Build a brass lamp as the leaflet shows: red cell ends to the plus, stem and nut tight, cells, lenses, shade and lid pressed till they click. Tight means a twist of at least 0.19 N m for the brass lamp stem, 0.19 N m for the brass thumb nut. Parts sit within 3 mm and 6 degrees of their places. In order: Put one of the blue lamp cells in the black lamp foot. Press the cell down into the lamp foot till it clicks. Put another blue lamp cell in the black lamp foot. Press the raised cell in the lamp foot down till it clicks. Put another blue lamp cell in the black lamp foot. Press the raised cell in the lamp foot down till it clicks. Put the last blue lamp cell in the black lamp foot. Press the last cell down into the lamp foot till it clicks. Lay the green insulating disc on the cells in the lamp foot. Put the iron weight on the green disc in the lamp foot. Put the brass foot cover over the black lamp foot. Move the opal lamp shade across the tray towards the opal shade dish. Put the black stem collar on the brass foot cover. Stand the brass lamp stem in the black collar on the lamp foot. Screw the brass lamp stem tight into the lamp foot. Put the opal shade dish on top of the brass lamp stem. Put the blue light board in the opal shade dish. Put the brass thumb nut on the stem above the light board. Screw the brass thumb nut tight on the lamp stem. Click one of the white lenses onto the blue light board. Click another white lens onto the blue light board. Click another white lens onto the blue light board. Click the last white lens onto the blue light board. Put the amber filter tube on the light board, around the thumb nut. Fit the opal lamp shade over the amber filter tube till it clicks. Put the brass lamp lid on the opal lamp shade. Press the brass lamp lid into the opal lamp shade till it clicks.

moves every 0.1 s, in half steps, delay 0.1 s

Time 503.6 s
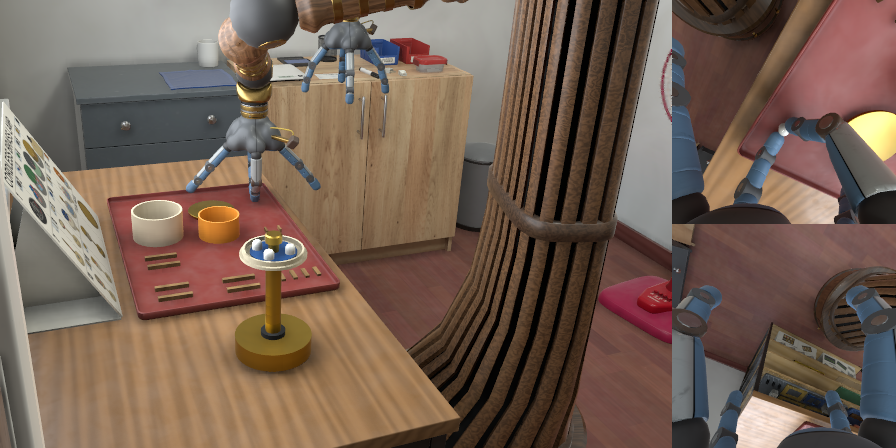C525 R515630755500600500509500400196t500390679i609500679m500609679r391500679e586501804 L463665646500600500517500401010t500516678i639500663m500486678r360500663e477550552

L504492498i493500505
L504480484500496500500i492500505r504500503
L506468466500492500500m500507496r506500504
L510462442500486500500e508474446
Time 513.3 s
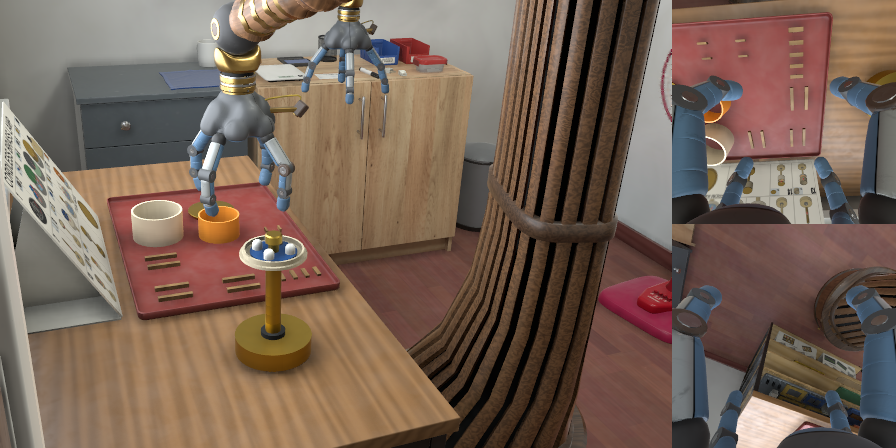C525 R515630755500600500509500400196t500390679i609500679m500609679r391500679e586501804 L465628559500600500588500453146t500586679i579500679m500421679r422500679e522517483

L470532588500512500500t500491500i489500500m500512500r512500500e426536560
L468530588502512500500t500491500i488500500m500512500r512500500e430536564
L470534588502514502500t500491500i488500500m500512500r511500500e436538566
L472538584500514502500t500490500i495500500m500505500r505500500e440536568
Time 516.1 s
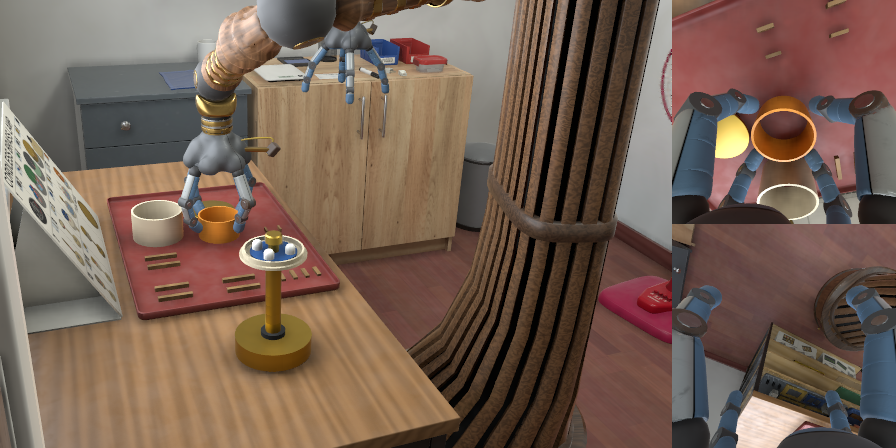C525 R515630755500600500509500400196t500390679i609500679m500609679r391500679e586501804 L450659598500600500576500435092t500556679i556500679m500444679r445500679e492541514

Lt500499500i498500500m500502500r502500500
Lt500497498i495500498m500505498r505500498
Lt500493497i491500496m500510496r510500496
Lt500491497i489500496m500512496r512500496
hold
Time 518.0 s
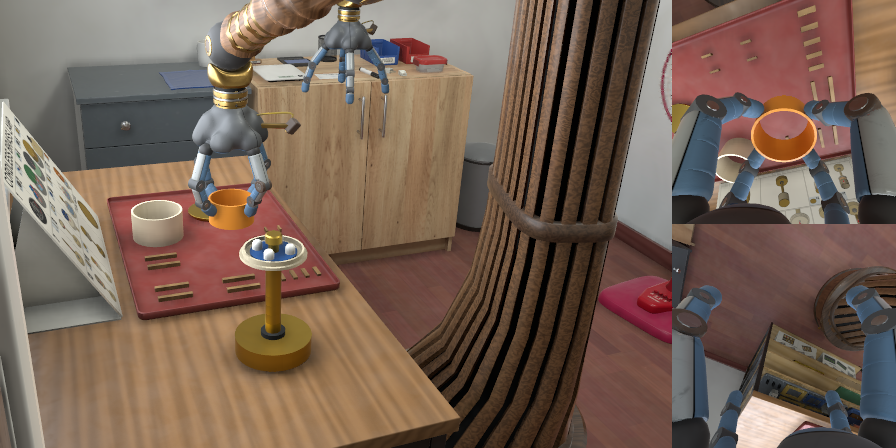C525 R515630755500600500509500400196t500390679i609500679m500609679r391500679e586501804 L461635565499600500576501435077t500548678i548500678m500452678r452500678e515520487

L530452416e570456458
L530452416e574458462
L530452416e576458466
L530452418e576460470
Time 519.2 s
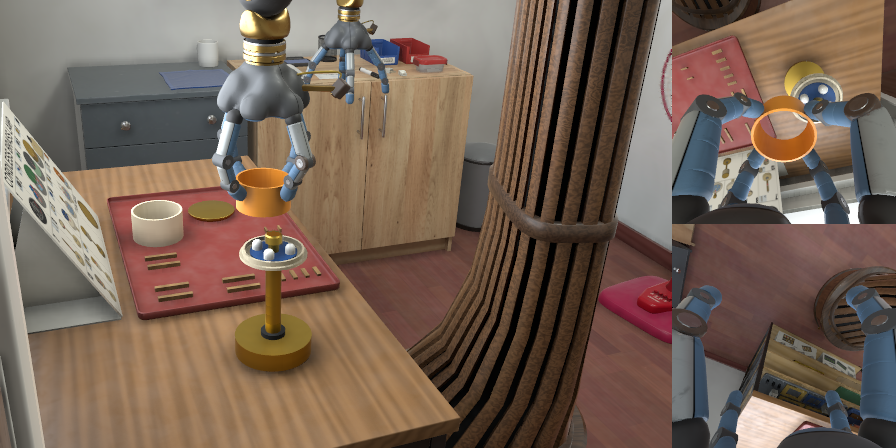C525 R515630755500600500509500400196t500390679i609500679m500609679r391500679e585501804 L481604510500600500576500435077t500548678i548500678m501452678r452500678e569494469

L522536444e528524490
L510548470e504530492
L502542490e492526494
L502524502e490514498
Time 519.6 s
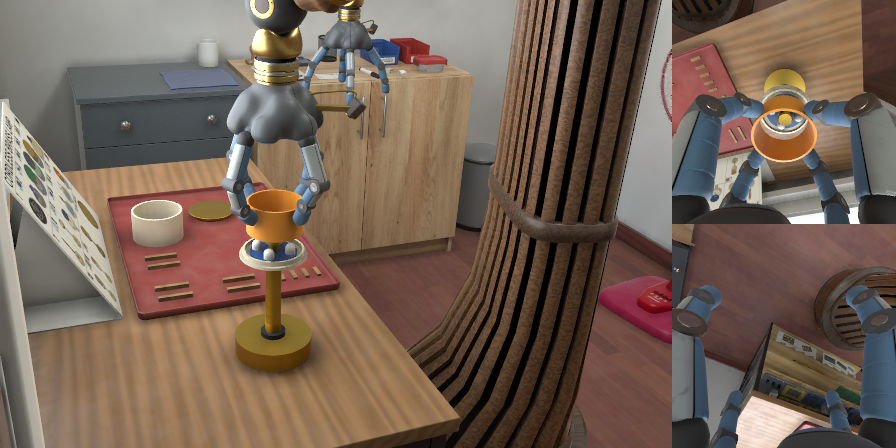C525 R515630755500600500509500400196t500390679i609500679m500609679r391500679e585501804 L485609498500600501576501435077t500548678i548500678m501452678r452500678e576498467

L504506502
L504498502
hold
hold
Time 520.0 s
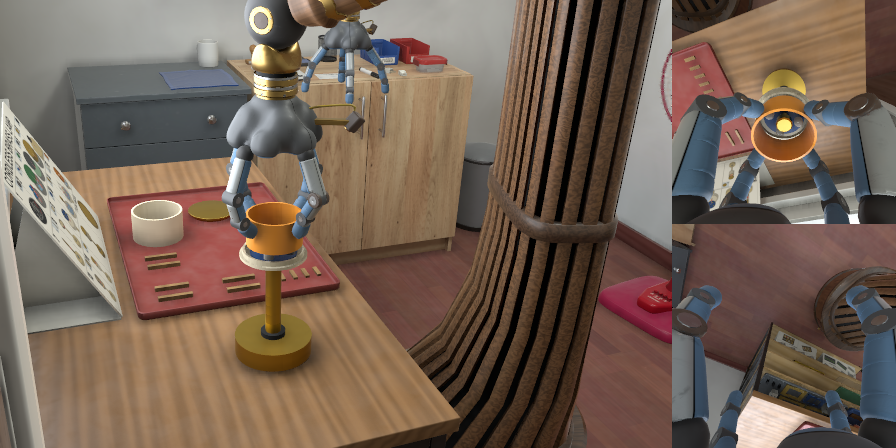C525 R515630755500600500509500400196t500390679i609500679m500609679r391500679e585501804 L485612498500600500576500435077t500548678i548500678m501452678r452500678e576500466

Li490499498m498511497r511501497
hold
L502498502
L502498502
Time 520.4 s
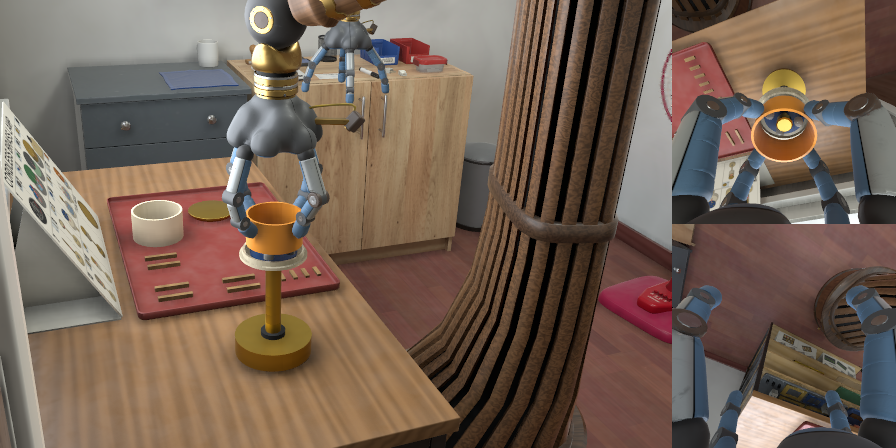C525 R515630755500600500509500400196t500390679i609500679m500609679r391500679e585501804 L485612498500600500576500435077t500548678i548500678m500452678r452501678e575500466

hold
hold
L502502500
L502506500
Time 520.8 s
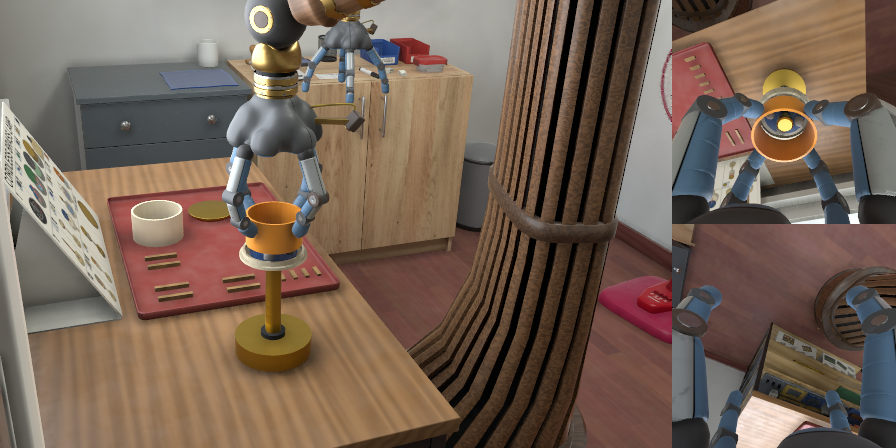C525 R515630755500600500509500400196t500390679i609500679m500609679r391500679e585501804 L485612498500600500576500435077t500548678i548500678m500452678r452501678e575500466

L500508500
L500508500i490500497m500511497r511500497
L502506500
L504506500
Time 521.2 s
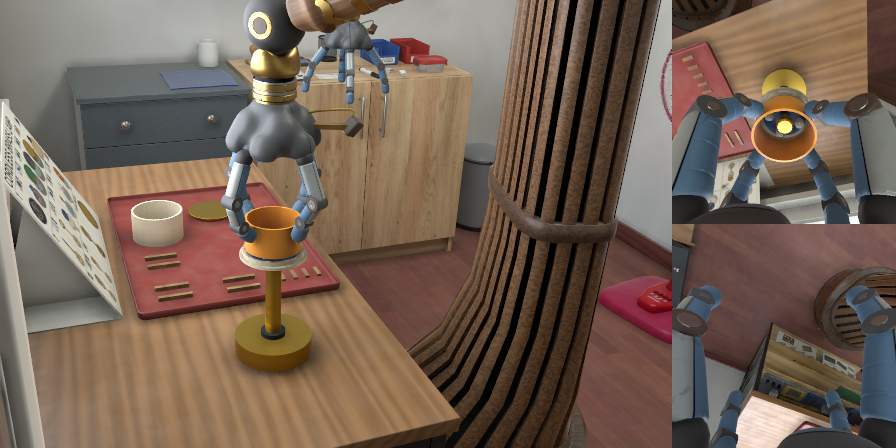C525 R515630755500600500509500400196t500390679i609500679m500609679r391500679e585501804 L484614498500600500576500435077t500548678i548500678m500452678r452501678e575501466

L502506500
L502506500
L502504500
L502504500
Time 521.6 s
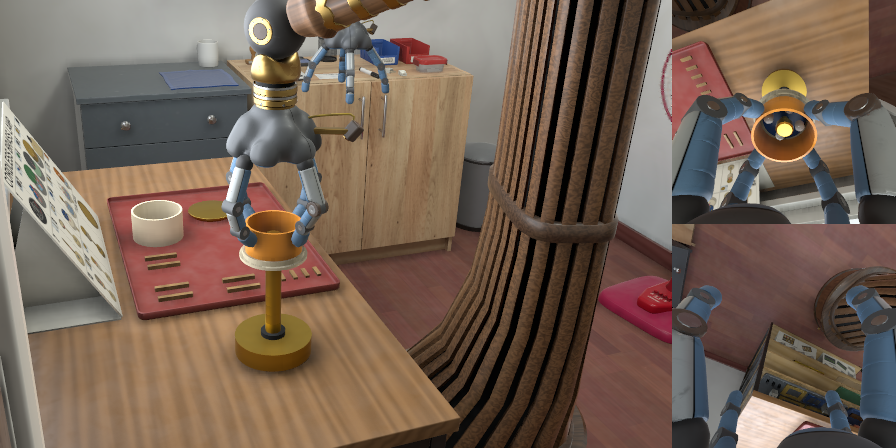C525 R515630755500600500509500400196t500390679i609500679m500609679r391500679e585501804 L485616498500600500576500435077t500548678i548500678m500452678r452501678e574502466

L502504502
hold
L502500500
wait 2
Lt500495499i493500498m500508498r508500498
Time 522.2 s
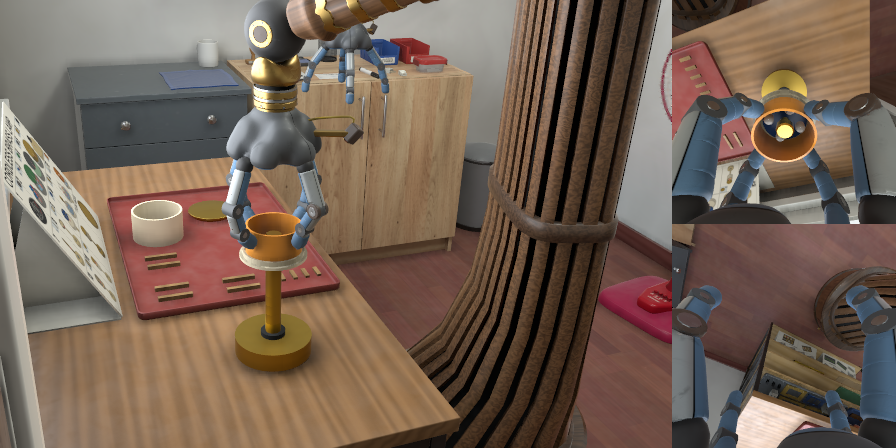C525 R515630755500600500509500400196t500390679i609500679m500609679r391500679e585501804 L485617498500600500576500435079t500549679i549500679m500451679r451501679e574503466

Lt500499500i498500500m500502500r502500500
Lt500501500i501500500m500499500r499500500
L502500500t500501500i501500500m500499500r499500500
Lt500502500i502500500m500498500r498500500
Lt500502500i502500500m500498500r498500500
Lt500506500i506500500m500493500r494500500
Li506500500
Lt500504500r495499500
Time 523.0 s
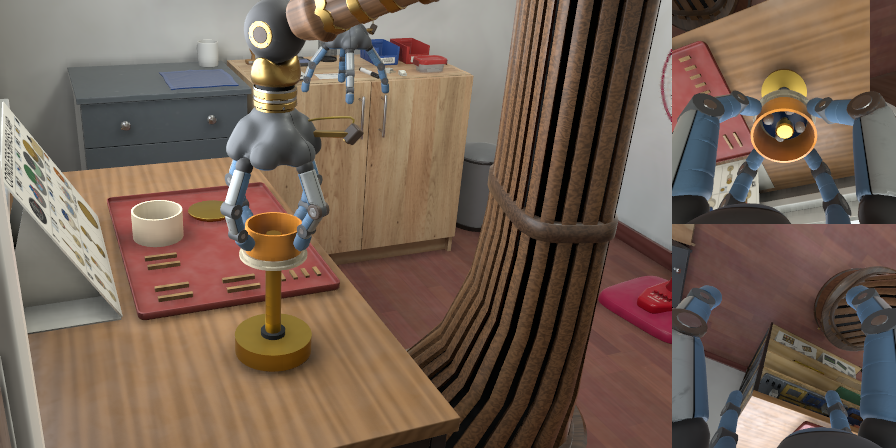C525 R515630755500600500509500400196t500390679i609500679m500609679r391500679e585501804 L485617498500600500576500435089t500554679i554500679m500446679r446501679e574503466

hold
hold
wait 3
L502474500
L500448504t500503500i503500500m500497500r497500500e502466508
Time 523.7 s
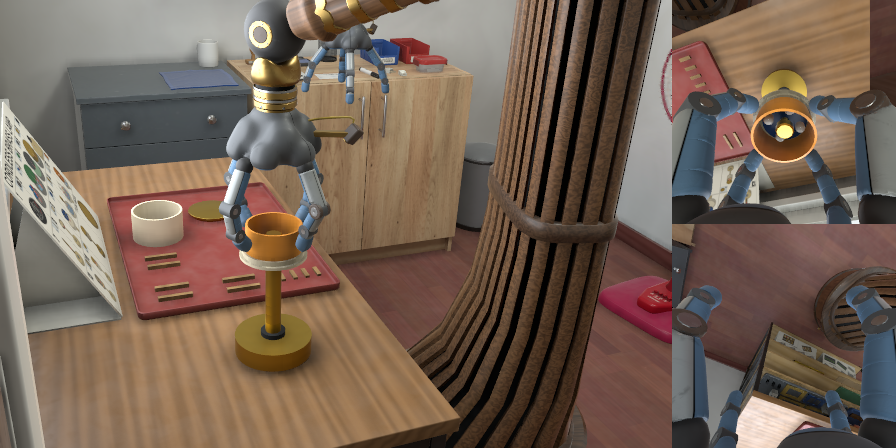C525 R515630755500600500509500400196t500390679i609500679m500609679r391500679e585501804 L485617498500600500576500435094t500557679i557500679m500443679r443500679e574503466

L490432520t500508500i508500500m500492500r492500500e490456512
L476432540r493500500e470462514
L460462562e444482512
L450498578e420504512
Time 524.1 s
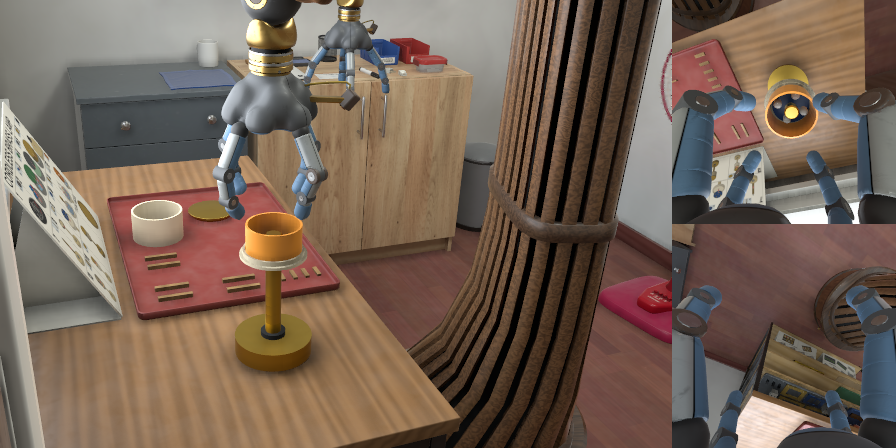C525 R515630755500600500509500400196t500390679i609500679m500609679r391500679e585501804 L482604502500600500576500435107t500563679i563500679m500437679r437500679e573495468

L444522584e406520514
L446532584e404526518
L450536582e406530522
L450534582e408532526
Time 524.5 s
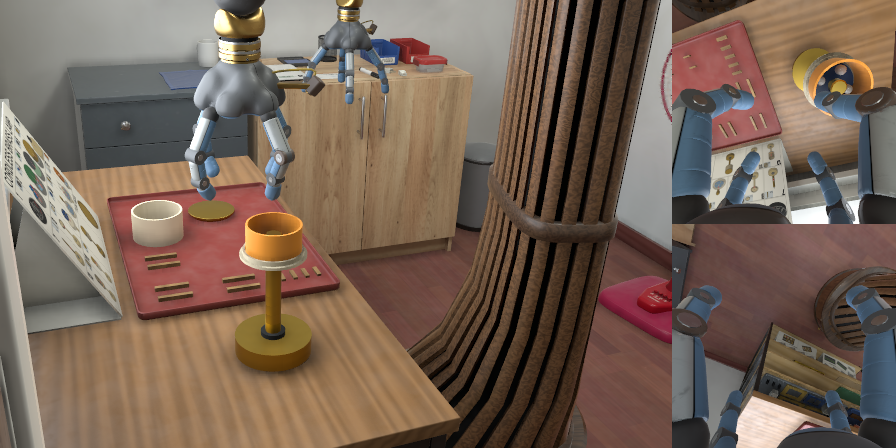C525 R515630755500600500509500400196t500390679i609500679m500609679r391500679e585501804 L469607520500600500576500435109t500565679i564500679m500435679r436500679e553497471

L448534582e410534530
L448536582e410534536
L446534582e410536542
L448534582e414536546
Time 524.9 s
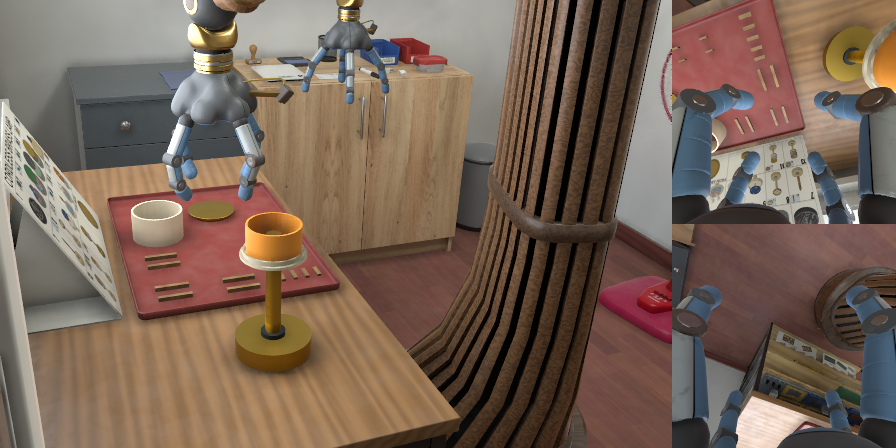C525 R515630755500600500509500400196t500390679i609500679m500609679r391500679e585501804 L457615538501600500576499435110t500565679i564500679m500435679r436500679e532504478

L450536580e418538550
L448534580e422536554
L448534582e424540558
L448534582e428538562
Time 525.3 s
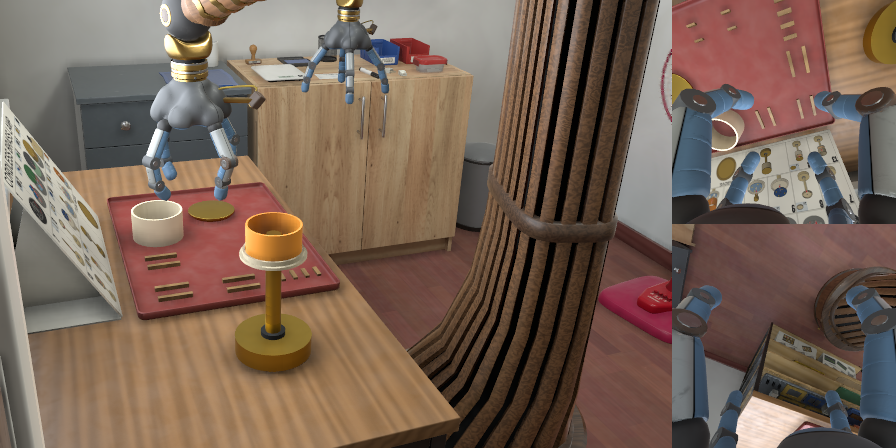C525 R515630755500600500509500400196t500390679i609500679m500609679r391500679e586501804 L445623556501600500576499435110t500565679i564500679m500435679r436500679e514512489

L448534580500498502500e430540568
L448536580e436538570
Re494502500 L448536580e440540574
L450536578e444540574
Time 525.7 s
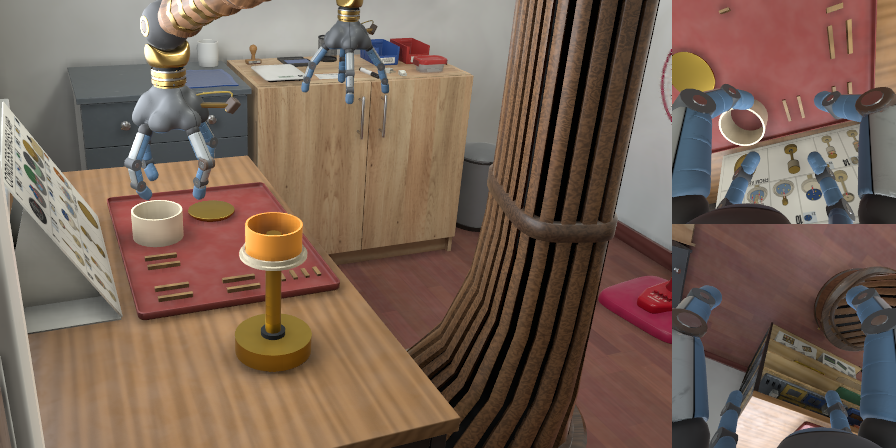C525 R515630755500600500509500400196t500390679i609500679m500609679r391500679e586501804 L432631575501600500577499436110t500565679i564500679m500435679r436500679e498521504

L452538574e452544574
L458544564e458544572
L472544542e474540550
L486538520e488532528
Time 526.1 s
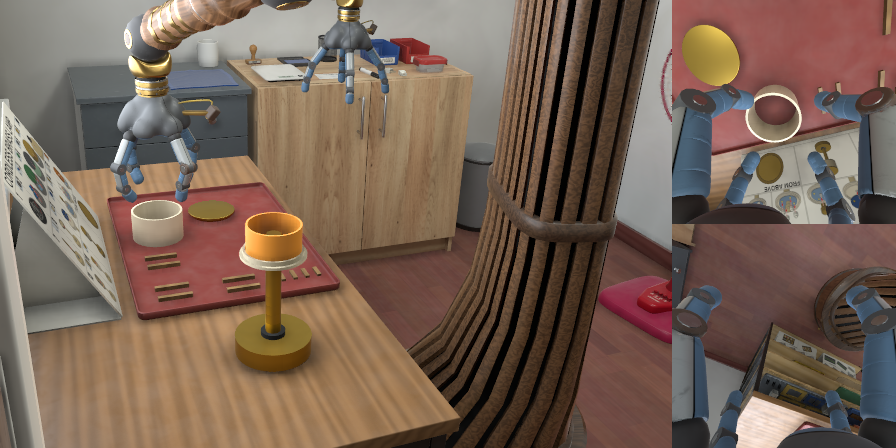C525 R515630755500600500509500400196t500390679i609500679m500609679r391500679e586501804 L421641591501600499577499436110t500565679i564500679m500435679r436500679e487530521

L496520504e496516512
Le498504506
L504500496
hold
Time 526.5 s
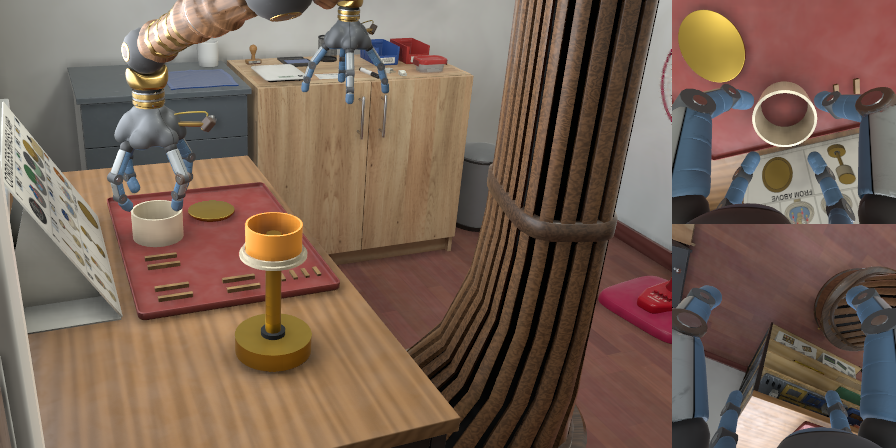C525 R515630755500600500509500400196t500390679i609500679m500609679r391500679e586501804 L419646594500600500577499436110t500565679i564500679m500435679r436500679e485534524

hold
hold
hold
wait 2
L502518498
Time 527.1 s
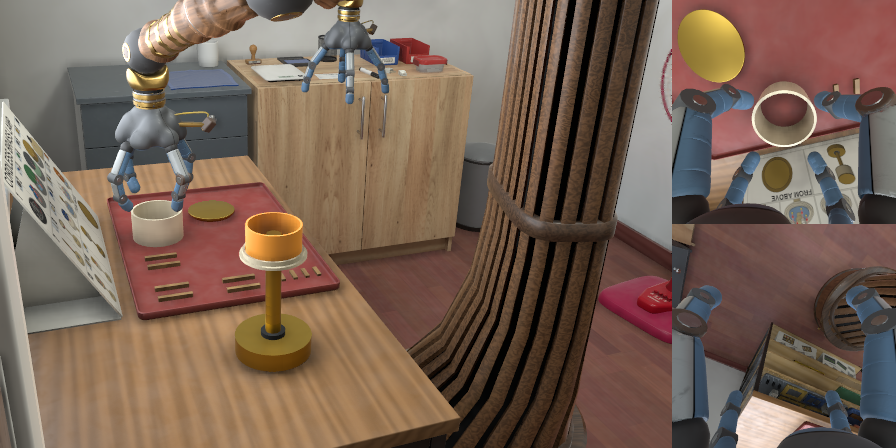C525 R515630755500600500509500400196t500390679i609500679m500609679r391500679e586501804 L419646594500600500577500436110t500565679i564500679m500435679r436500679e485534524

L504540498
L504546498
L502538498e500524508
L502520498e498512508
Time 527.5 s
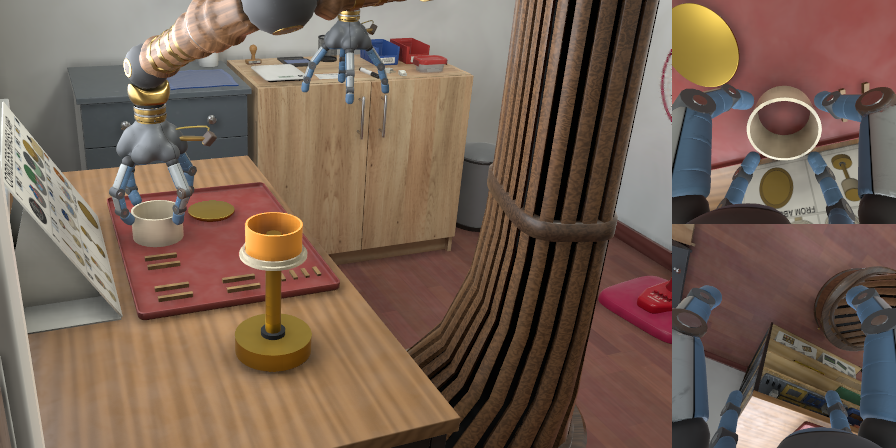C525 R515630755500600500509500400196t500390679i609500679m500609679r391500679e586501804 L419654594500600500577500436110t500565679i564500679m500435679r436500679e485539525

Le498504506
hold
Lt500497500i497500500m500503500r503500500
L502500498t500492500i492500500m500508500r508500500
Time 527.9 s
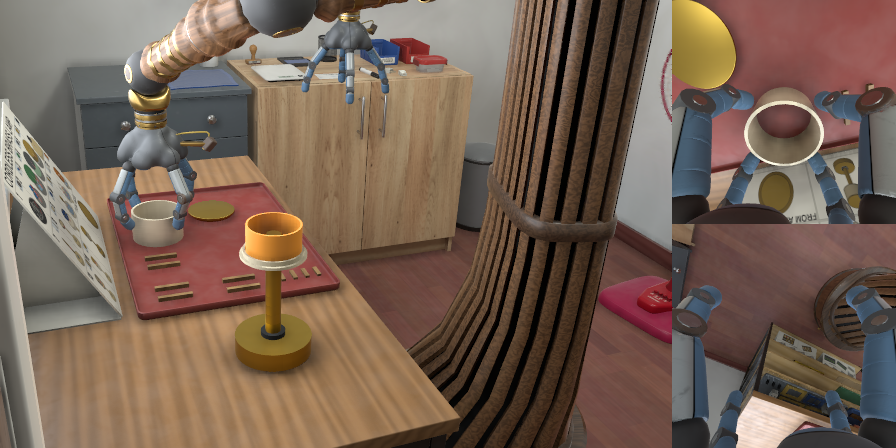C525 R515630755500600500509500400196t500390679i609500679m500609679r391500679e586501804 L420656594500600500577500436109t500564679i564500679m500435679r436500679e485540526

Lt500488500i488500500m500512500r512500500
Lt500497500i498500500m500503500r502500500
Lt500498499i496500499m500504499r504500499
Lt500494498i490500497m500510497r510500497
Lt500490497i485500496m500515496r515500496
Lt500491498i486500497r513500497
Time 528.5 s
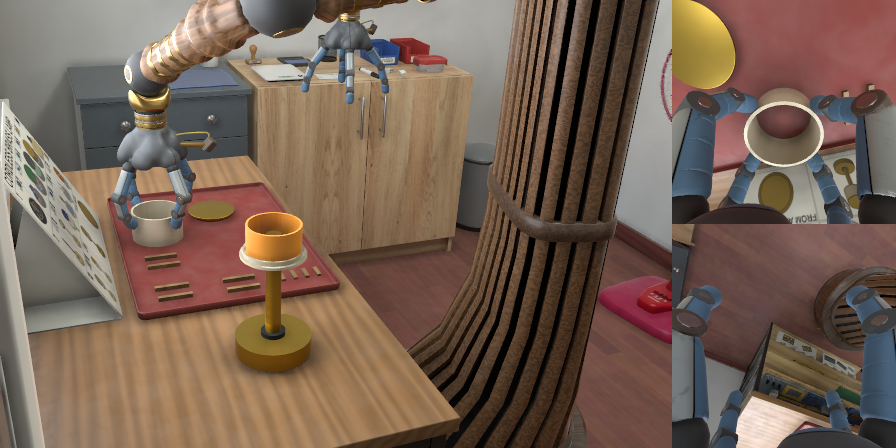C525 R515630755500600500509500400196t500390679i609500679m500609679r391500679e586501804 L419656594500600500577500436095t500557678i557500678m500443678r443500678e485540526

Lm500513497
L502496498
L502490498
L504470496
L506450492
L516430476e512456468
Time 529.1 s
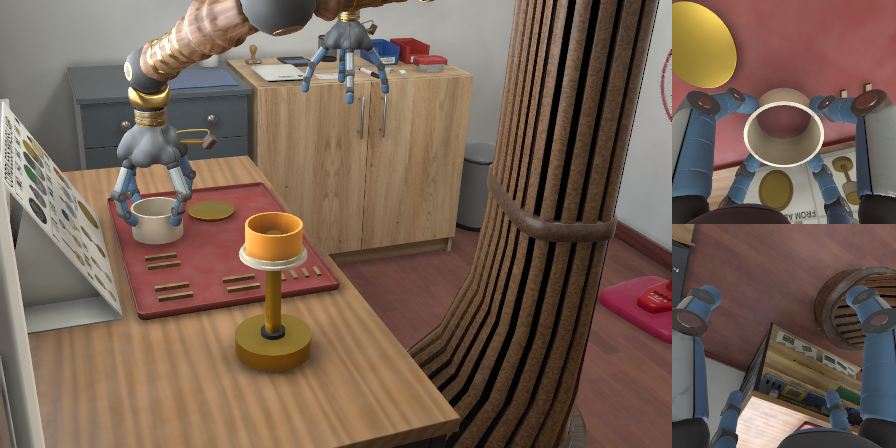C525 R515630755500600500509500400196t500390679i609500679m500609679r391500679e586501804 L420654594500600500577500436094t500557678i557500678m500443678r443500678e485538525

L530422458e520444454
L542428440e534446438
L548440428e546454430
L552448422e550462430
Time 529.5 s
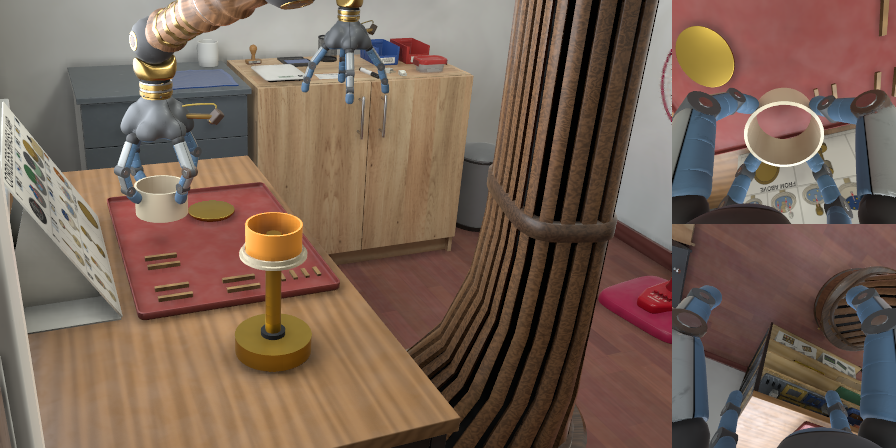C525 R515630755500600500509500400196t500390679i609500679m500609679r391500679e586501804 L425638586499600499577500436094t500557678i557500678m500443678r443500678e491527514

L554454420e556464430
L554456418e560460434
L554456418e562462438
L556456420e566466440
